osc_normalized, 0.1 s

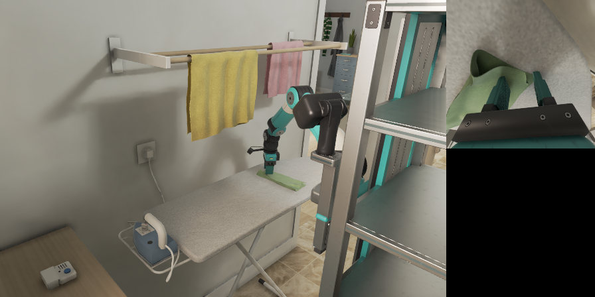R 719 -291 895, 5 -5 -100, 74 -67 7, 45. Camera -253 935 1627, 68 -63 -37, -68 -74 2

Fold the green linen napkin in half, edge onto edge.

[0.017, -0.024, 0.003, 0.000, 0.000, 0.000, 0.05]
